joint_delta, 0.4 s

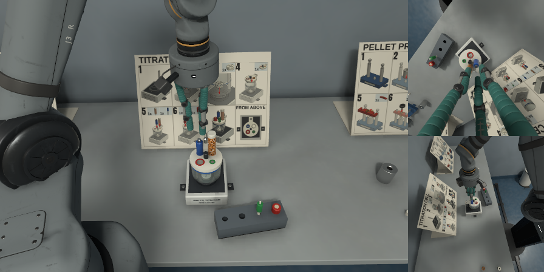R joints -17 56 26 114 -12 47 -51, 472 -167 231, 0 -1 -100, 0 100 -1, 25. Torso joints 911. Base. Camera -68 -196 702, 73 2 -69, 0 -100 -3

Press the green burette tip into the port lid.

R505499499498500508495500 B500500500
